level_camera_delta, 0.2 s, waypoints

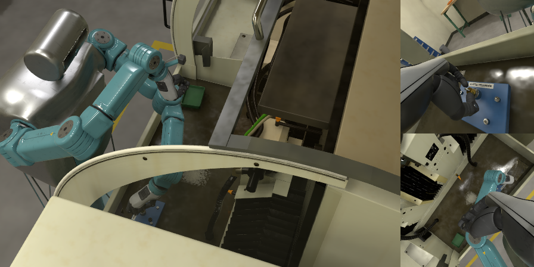R -46 1196 1109, 48 50 72, -6 84 -54, 0, tips 15 48 122, 23 49 125, 8 49 124. L -198 1624 907, 0 100 0, 90 0 44, 8, tips 18 -30 106, 18 -63 108, 6 -43 68. Base. Camera 1666, 0 79 61, 100 0 0

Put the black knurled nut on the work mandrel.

R500500500500500500501t504526484i496479488m498490494 L501486500500500500503t499502500i499497500m500500505 B500500500
